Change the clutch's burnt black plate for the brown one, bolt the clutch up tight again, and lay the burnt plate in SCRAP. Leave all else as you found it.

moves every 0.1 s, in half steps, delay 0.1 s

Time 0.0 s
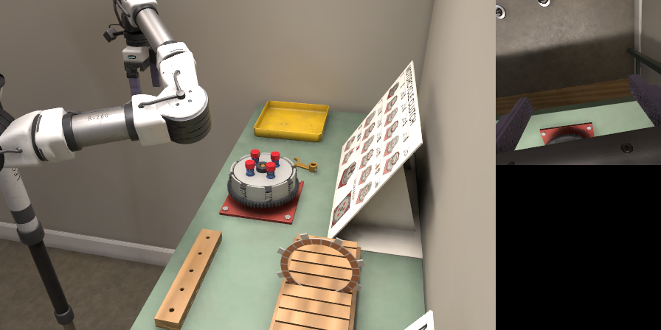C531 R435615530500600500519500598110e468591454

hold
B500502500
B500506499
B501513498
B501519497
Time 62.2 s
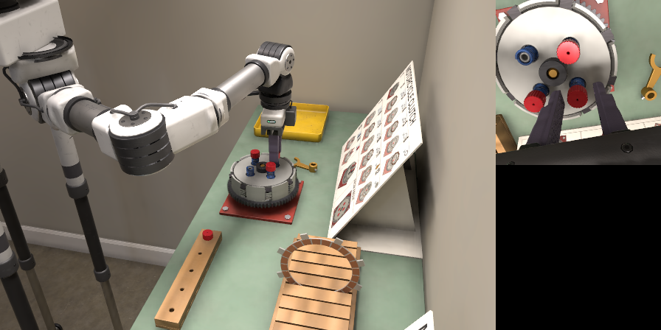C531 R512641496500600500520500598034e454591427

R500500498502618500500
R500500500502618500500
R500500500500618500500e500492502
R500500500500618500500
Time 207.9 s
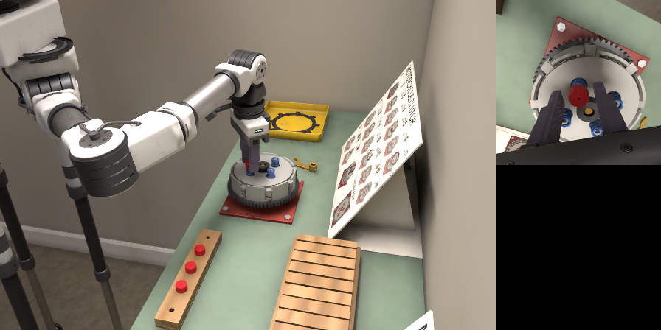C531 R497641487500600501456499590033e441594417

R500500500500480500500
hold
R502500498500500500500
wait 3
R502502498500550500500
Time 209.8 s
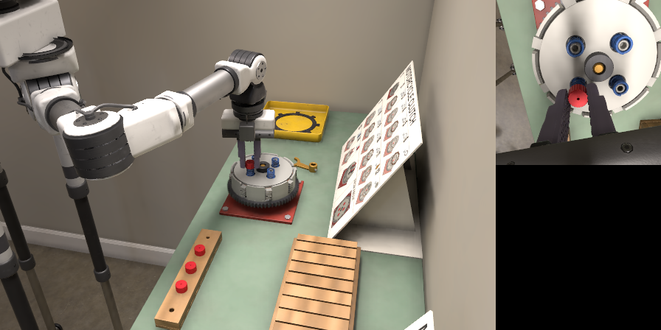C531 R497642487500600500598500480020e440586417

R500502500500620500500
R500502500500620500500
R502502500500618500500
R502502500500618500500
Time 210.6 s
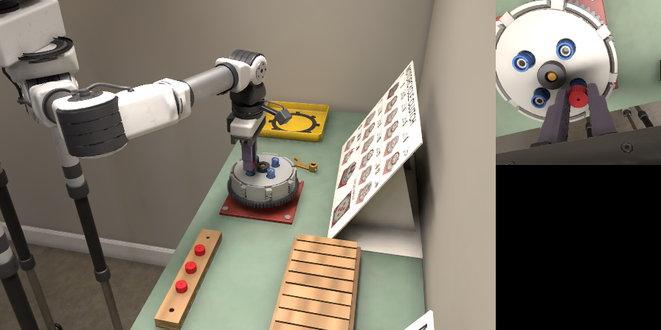C531 R497642487500600500470500405021e439577418

R500500500498620500500
R500500500500620500500e497476507
R500500500500614500500
R500500500500586500500
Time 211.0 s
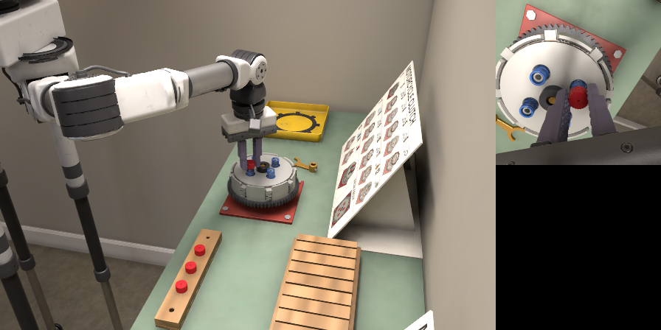C531 R497642487500600500404500473021e438571420

R500500500500552500500
R502500500500522500500
R502500500500506500500
hold
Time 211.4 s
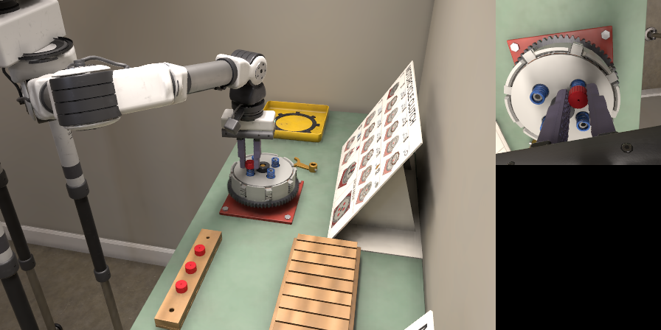C531 R497642487500600500401500516020e438568421

hold
R502500500500500500514
hold
hold
hold
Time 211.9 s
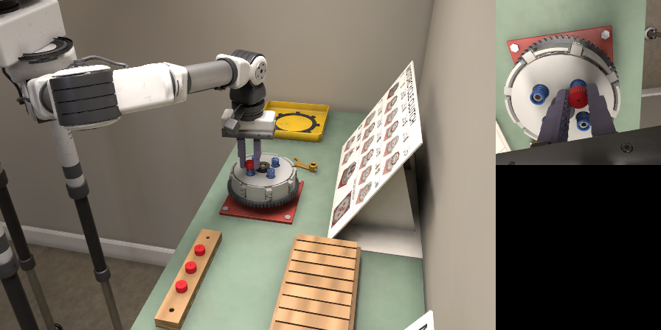C531 R497642487500600500401500517027e438568421

hold
hold
R498488500
R498466500
R492452489500490500500
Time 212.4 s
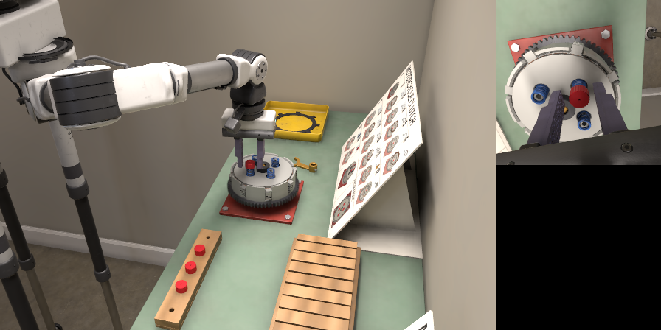C531 R497641487500600500401500517034e438567421

R485452470500470500500
R472466448500446500505
R460488427500426500500e430532454
R454502416500414500500
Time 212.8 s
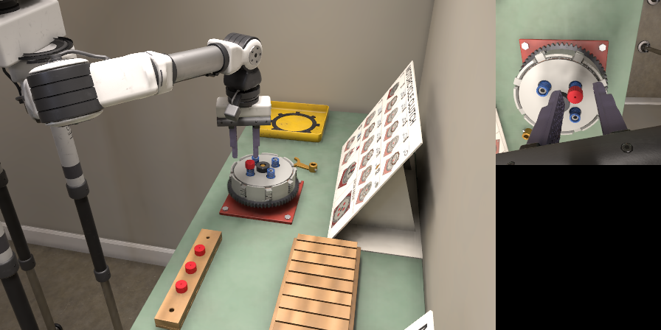C531 R493631481500600500400500494034e430565417

R454508412500410500500
R454508412500408502500
R454508414498408502497
R454510414498408500500
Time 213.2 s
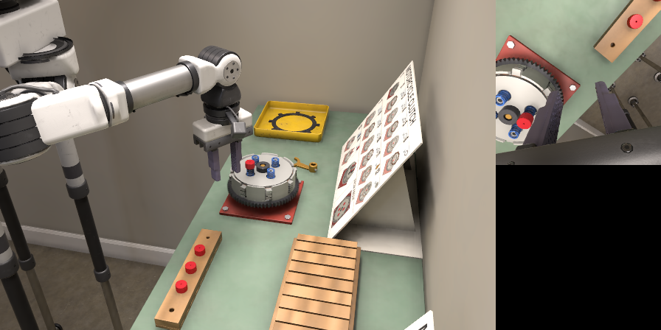C531 R483632462500600500425500434039e411575407

R452514416500408500500
R458530426500412500500
R469556442500418500500
R482574462498434500500
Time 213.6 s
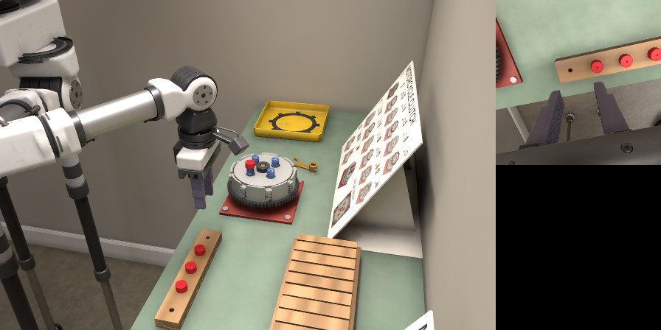C531 R473636444500600500484500401036e393585404

R491576483498454500500e483554497
R497566496500470500500e496542499
R500550500500482500500e498524498
R500530498500490500500e498516500
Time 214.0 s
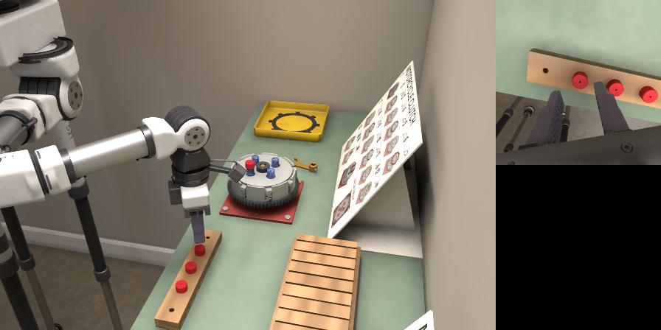C531 R471652439500600500522500402036e388596403

hold
R500502500
hold
hold
R500516500
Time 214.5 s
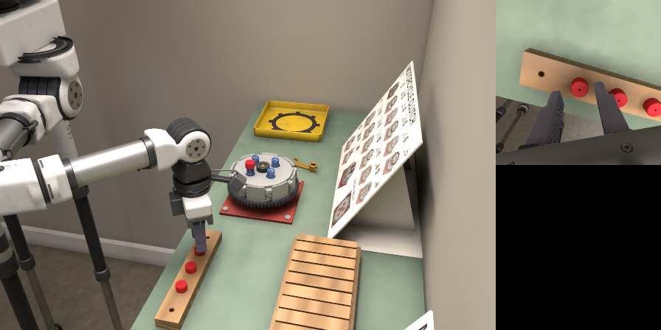C531 R471656439500600500526500403036e388598403

R500532498
R500530498
R500520498500500500464
R500510498
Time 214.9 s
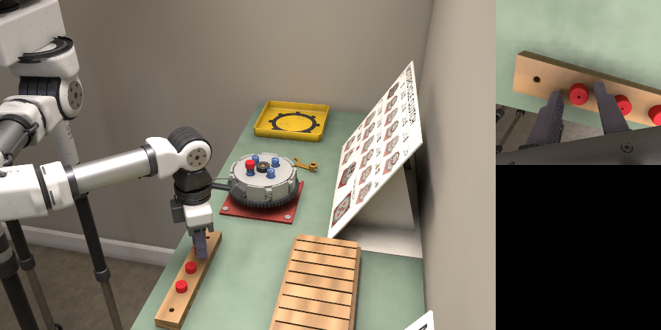C531 R471661439500600500526500403036e388600403

hold
hold
hold
hold
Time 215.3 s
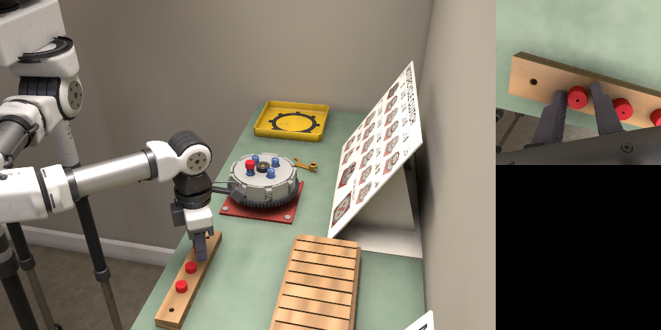C531 R471662438500600500526500403022e388601403

R500498500
R500484500
R502468502500494500500
R500458502500468500500
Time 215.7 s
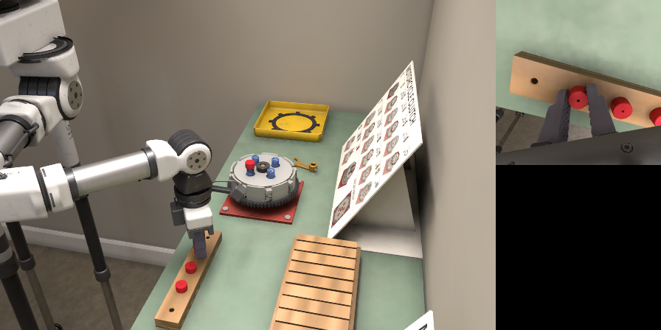C531 R471661438500600500526500403021e388600403

R500452502500440500500
R500452500500428500500
R502454500500430500500
R502462498500444500500
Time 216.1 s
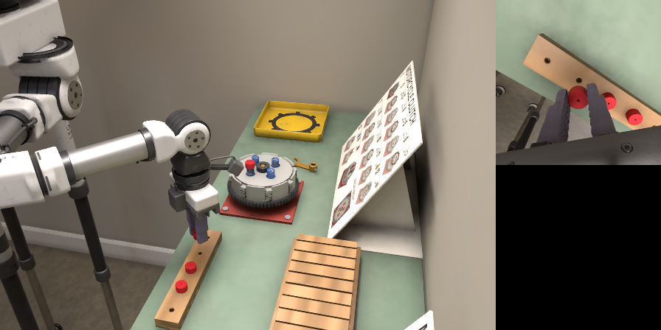C531 R471651439500600500560500420021e388594403

R500474498500460500500
R500488500500478500500
R500496500
hold
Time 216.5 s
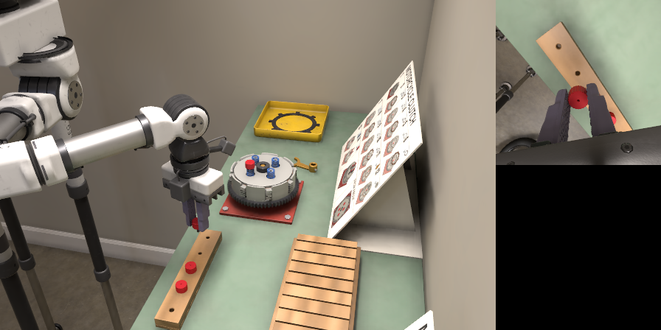C531 R471645439500600500582500443021e388592403

hold
R505480505500478500500e510496500
R512458514500450500500e522488501
R520442525500424500500e536484500
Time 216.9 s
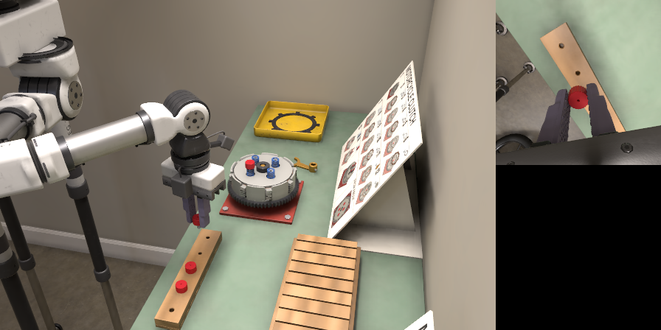C531 R472641439500600500588500453021e389592403

R526436538500406500500e549474502
R537446555500396500500e562450508
R545464570500396500500e579462512
R551482579500400500500
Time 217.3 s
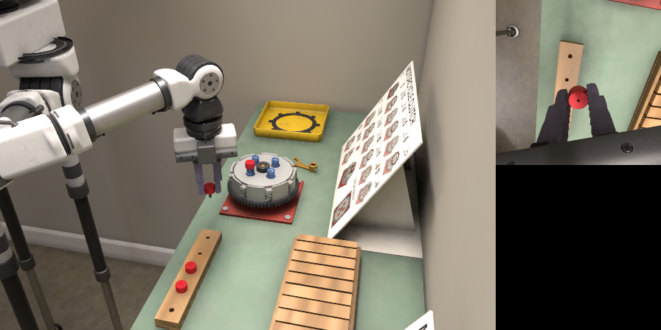C531 R479629449500600500597500523021e399585404

R553494583500406500500
R556498584500410500500
R558496586500410500500
R562498585500410500500
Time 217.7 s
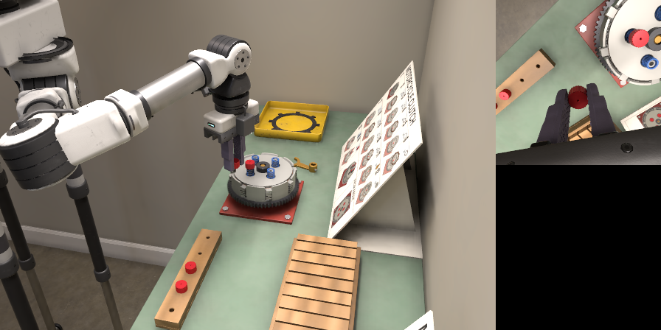C531 R491627468500600500558500581021e421584408

R564498583500410498500e588478547
R563500581502410498500e581472552
R561500578502412500500
R551508569500418500500
